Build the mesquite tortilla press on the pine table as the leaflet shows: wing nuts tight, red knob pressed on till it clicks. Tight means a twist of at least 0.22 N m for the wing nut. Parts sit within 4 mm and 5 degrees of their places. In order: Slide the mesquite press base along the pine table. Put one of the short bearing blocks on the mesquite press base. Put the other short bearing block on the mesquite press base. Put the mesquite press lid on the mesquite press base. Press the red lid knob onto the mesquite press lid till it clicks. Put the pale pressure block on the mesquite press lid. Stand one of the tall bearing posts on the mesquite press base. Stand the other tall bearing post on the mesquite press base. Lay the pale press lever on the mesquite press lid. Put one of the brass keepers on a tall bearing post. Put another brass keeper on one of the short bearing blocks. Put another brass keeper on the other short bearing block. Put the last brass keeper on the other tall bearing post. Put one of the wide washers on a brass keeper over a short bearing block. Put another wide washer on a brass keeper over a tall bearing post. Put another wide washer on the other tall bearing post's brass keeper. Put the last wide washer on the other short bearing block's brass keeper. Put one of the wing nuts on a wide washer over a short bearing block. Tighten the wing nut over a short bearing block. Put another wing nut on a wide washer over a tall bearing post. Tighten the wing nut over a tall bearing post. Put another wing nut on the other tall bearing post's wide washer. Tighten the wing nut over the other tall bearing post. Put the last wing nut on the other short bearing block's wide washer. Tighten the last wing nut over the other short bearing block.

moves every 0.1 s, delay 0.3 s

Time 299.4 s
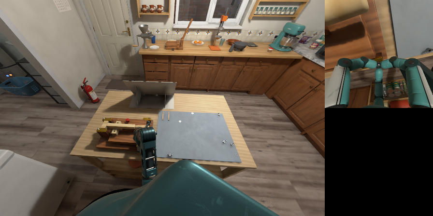C548 R473668321500600500566500425012t500485637i512507637m488507637e490649254 E444548

R500505500
R500503500
hold
hold
hold
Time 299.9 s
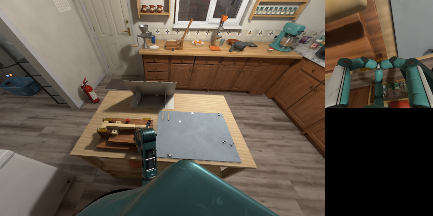C548 R473671321500600500566500425012t500485637i512507637m488507637e491649253 E444548

Rt500502499i498499499m502498499
Rt500501500i499500500m501500500
Rt500499500i501501500m499501500
Rt500498500i502501500m498501500
Rt500497500i503502500m497502500
Rt500495500i505503500m495503500
hold
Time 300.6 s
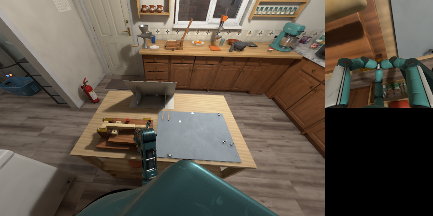C548 R473671321500600500566500425012t500485637i512507637m488507637e491649252 E444548

Rm498501500
hold
hold
hold
hold
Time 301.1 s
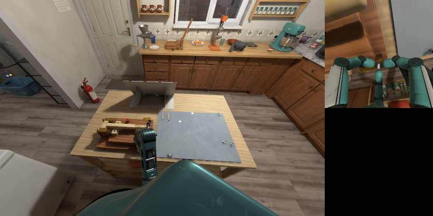C548 R473671321500600500566500425024t500480637i518510637m483510637e491649252 E444548

R500497500
R500493500
R500486500
R500478500
R500472500
R500469500
R500475500
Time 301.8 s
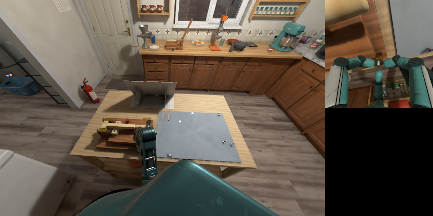C548 R473667320500600500566500425024t500480637i518510637m483510637e490649254 E444548

hold
R500497500
hold
hold
R500486513505500500500
